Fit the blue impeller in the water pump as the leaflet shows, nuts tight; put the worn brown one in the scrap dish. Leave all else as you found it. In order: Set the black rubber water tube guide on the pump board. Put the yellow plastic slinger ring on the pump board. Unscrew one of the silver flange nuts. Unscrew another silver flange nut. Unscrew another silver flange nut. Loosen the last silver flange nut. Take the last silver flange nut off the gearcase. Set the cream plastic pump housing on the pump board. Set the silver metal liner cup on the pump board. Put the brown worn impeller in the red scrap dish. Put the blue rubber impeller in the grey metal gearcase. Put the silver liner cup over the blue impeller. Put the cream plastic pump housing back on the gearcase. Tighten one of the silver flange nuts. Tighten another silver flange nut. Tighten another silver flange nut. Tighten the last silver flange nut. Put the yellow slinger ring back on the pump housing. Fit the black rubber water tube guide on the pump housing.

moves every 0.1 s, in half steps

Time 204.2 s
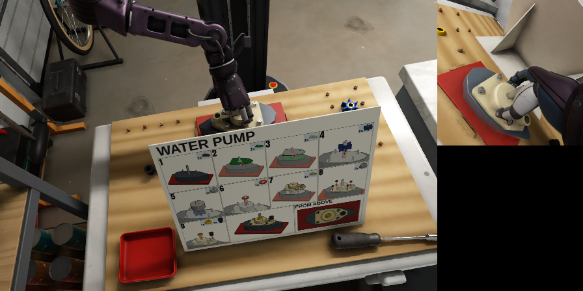C562 R496660356500600500541500409052t513506605i520571605m505571605r491536548l482535543e424592386

Rt502533493m500483496
Rt501524497i499487499m500488498r500500499
Rt500508500i500496500m500496500r500499500
Rt500499500i500501500m500501500
Rt500497500i500503500m500503500
Rt500496500i500505500m500505500
Rt500494500i499507500m500507500r500498502l500500502
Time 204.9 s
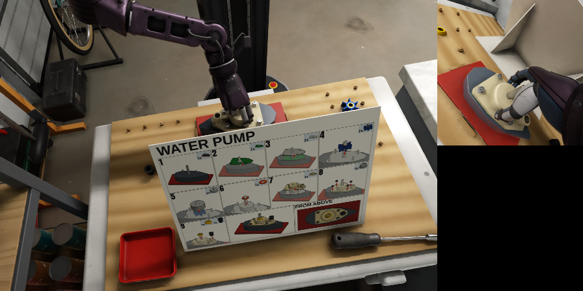C562 R496660356500600500541500409061t513502605i520575605m505575606r491535548l482535543e424592386

Rt500496500m500505500r500499505l500499503
Rt500499500i500502500r500499505
R502496500r500500503l500499504
R502478502r500500502
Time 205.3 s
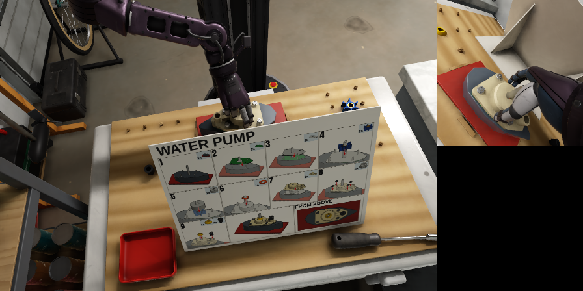C562 R496660356500600501541500409067t513499605i520579605m505579606r491534552l482534547e424592386

R502456502m500499500r500500502l501499502
R502426502l501499502
R502412500r500500502l500500501e485460517
R500434502l500500501e491470513
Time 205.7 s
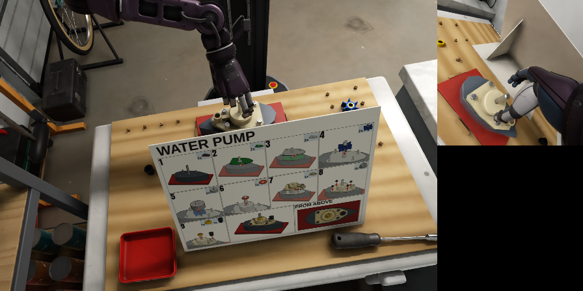C562 R496646355500600500541500409066t513500605i520578605m505578606r492534555l482533550e422587388

R502468502
hold
R502500500
hold
hold
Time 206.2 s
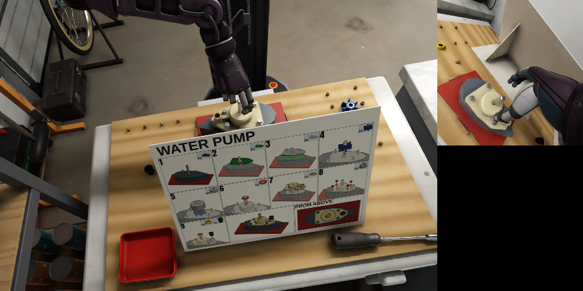C562 R496644356500600501541500409066t513500605i520578605m505578606r492534555l482533550e421585389

hold
Rt500499500i499502500m500495499
Rt500496500i497505500m499480493
Rt500492499i494508499m499463475
Rt500491499i494508499m500465462
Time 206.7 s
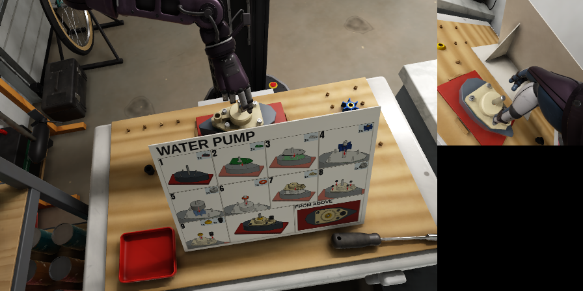C562 R496644356500600501541500409062t513496604i517584605m504558598r492534555l482533550e421585389

Rm501478465
hold
Rm500499493
Ri499502499m500500498
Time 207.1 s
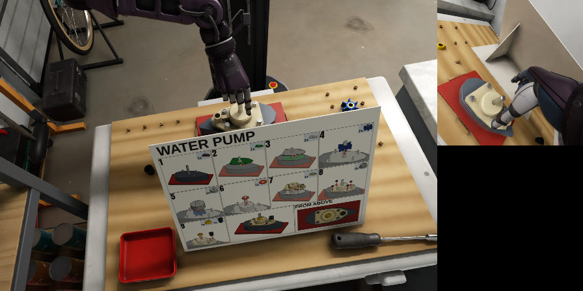C562 R496644356500600501541500409059t513490603i513587605m505537563r492534555l482533550e421585389

Rm500500499
R504502502500502502500t500506501i499495501
R516510501499514508500t500509499i500495500
R528520500499526516500i500495500
R538526501497534520500t500506496i500500498
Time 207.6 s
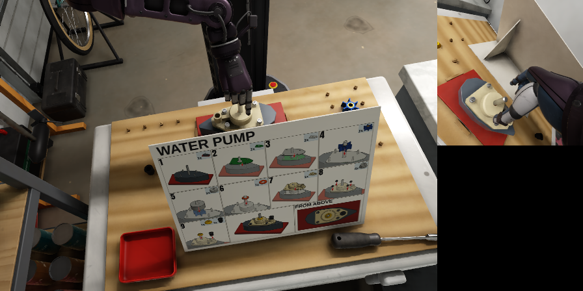C562 R498646356495600501533502406047t513498603i513579607m505536563r492534555l482533550e427584384

R542528499497534520500t500505494e604478446
R540528499497534520500t500504495e615470455
R538528499497534520500t500505493i500497494e624464465
R538528501497536520500t500506493i500496494e628464474
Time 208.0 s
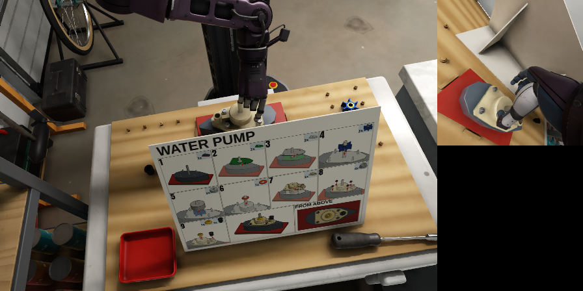C562 R505652355482598502510504401041t513504597i513579604m505536563r492534555l482533550e449579375

R538528501497536520500t500506494i500496494e635464486
R538528501498536522500t500505496i500497494e636470496
R536526499498532522500t500505498i500496494e627482505
R530530500497530518500t500504499i500495494e611498508
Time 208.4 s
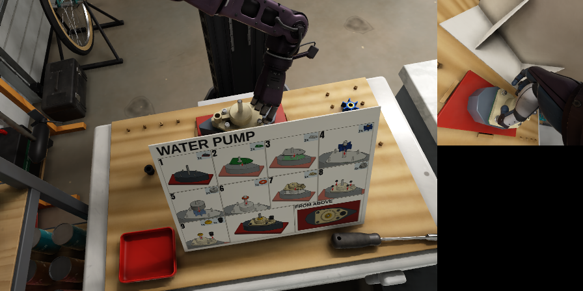C562 R512658355469595507486502401031t513511591i513573596m505536563r492534555l482533550e475573373

R522534502497526514500t500506500i500495496e591508509
R506536506499516508500i500495498e561510508
R494532506498506504500t501504500i501496499e537504507
R490520505i501495500e518500505
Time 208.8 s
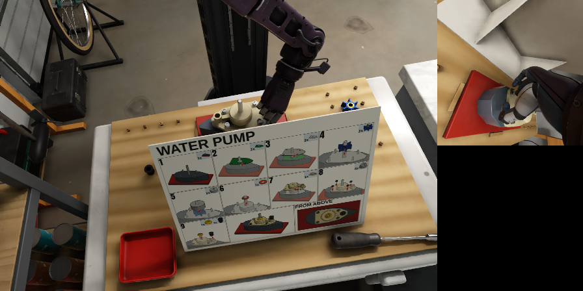C562 R514664355464593510474500403023t513516591i513567592m505536563r492534555l482533550e488575375

Ri501495500e504498502
R500498502500500500500i500495500
Rt499495500i500495500
Ri500495500
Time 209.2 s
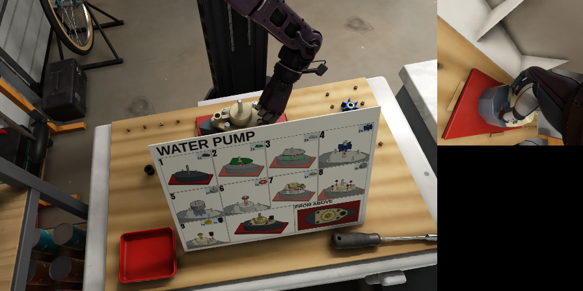C562 R513665355464593510474500403019t514517591i514561591m505536563r492534555l482533550e489575375

Rt499496500i500495500
Ri501495500
Ri501495500
Ri500495500
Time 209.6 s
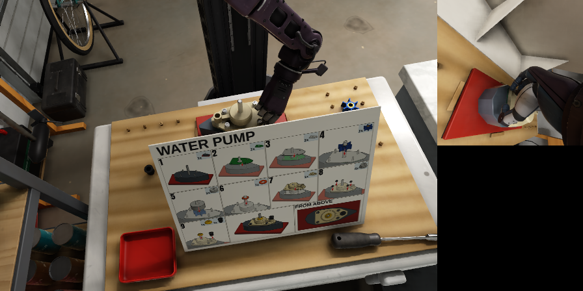C562 R513665355464593510474500403020t513513591i515555592m505536562r492534555l482533550e489575375

Ri500495500
Ri500495500
Ri500495500
Ri500495500
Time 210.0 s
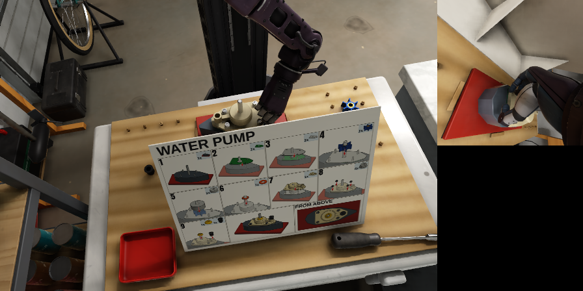C562 R513665355464593510474500403017t513513591i515550592m505536562r492534555l482533550e489575375

Ri500495500
Ri501495500
Rt500502500i500499499
Rt501505499i501497498m500500499r500500499l500500499
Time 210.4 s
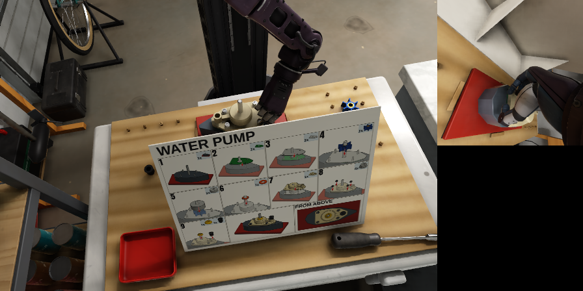C562 R513665355464593510474500403015t513513591i516545592m505536562r492534555l482533550e489575375

Rt501505500i500498500m500501500r500500501l501500500
Rt501505500i500497500
Rt501505500m500500501r500500501l500500501
Rt501505500
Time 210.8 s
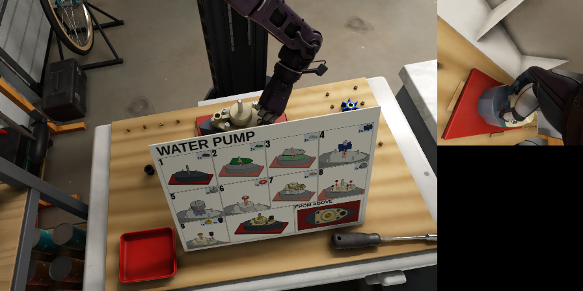C562 R513665355464593510474500403008t514519591i516542592m505537562r492534556l482533550e489575375

Rt500505500
Rt500505500
Rt500505500
Rt500505500
